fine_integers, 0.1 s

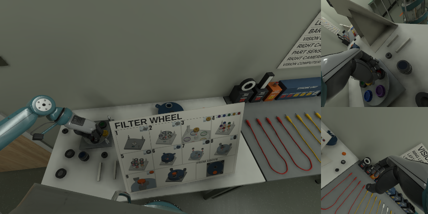R 471 -439 343, 0 0 -100, 92 39 0, 34, tips 15 22 124, 24 71 125, 6 71 125. L 344 344 51, 0 0 -100, -18 98 0, 8, tips 15 -36 124, 24 -58 125, 6 -58 125. Base. Head 10 52. Camera 120 13 620, 60 11 -79, 18 -98 0
47053,-43891,34321,17361,26143,47,3425,1506,2202,12427,2369,7142,12509,636,7112,12518,34385,34443,5050,-2863,31268,-7,762,1516,-3552,12384,2391,-5795,12488,638,-5833,12480,0,0,0,1806,9093

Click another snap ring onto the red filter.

47133,-43836,34288,17363,26147,35,3413,1519,2232,12459,2348,7148,12506,637,7163,12593,34363,34545,3950,-2860,31290,36,1053,1479,-3426,12420,2422,-5962,12544,641,-5890,12544,2,1,-1,1802,9094
